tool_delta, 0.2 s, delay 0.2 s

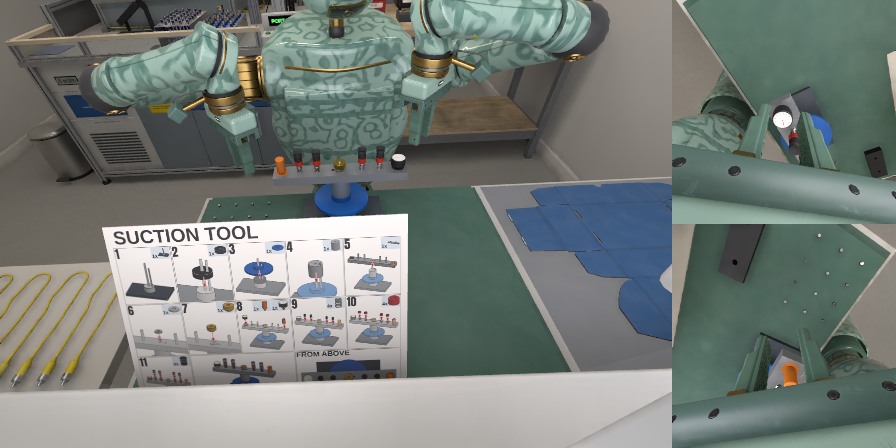R -206 367 563, 0 100 0, -66 0 75, 31. L 153 333 595, -1 100 0, -63 -1 -78, 31. Base. Camera 577, -3 70 72, 100 5 0

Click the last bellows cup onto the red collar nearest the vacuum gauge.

R500500500 L589456512501501500500 B500500500
